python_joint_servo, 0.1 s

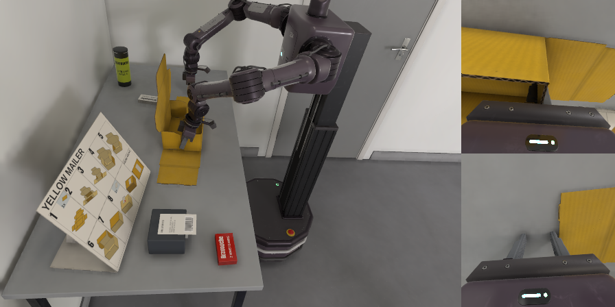R joints 86 49 -121 76 -57 3 122, 506 -367 13, 0 -3 -100, 4 100 -3, 50. L joints 86 29 -118 90 -50 -18 146, 534 130 30, 30 -2 -95, 4 100 0, 2. Torso joints 776. Base. Camera 498 1140 855, -13 -75 -64, -99 8 11
right.servo_j([1.502, 0.853, -2.108, 1.327, -1.000, 0.059, 2.125])
right.gripper.move(0.050)
left.servo_j([1.497, 0.512, -2.062, 1.570, -0.875, -0.315, 2.553])
left.gripper.move(0.002)
torso.move(0.776)
base.move(0.000, 0.000, 0.000)

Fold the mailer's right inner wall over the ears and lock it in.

right.servo_j([1.492, 0.841, -2.098, 1.335, -1.009, 0.054, 2.161])
left.servo_j([1.476, 0.498, -2.072, 1.547, -0.849, -0.335, 2.551])
left.gripper.move(0.000)
torso.move(0.775)
